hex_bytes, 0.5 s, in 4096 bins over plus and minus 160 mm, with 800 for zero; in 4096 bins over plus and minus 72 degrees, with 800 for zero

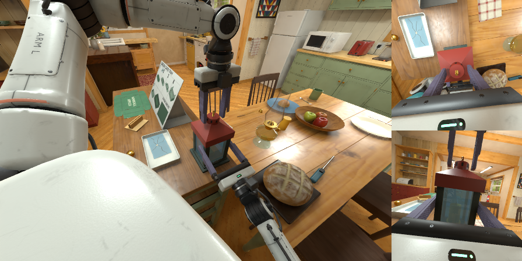R 75 390 360, -43 -17 89, 90 0 44, 112. L 63 272 386, 0 100 0, 90 0 44, 66. Base. Head 45 41. Camera 501, 0 66 75, 100 0 0

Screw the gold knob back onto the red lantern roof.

8008008008008008002E37F98086A08008008007B5800800800800800
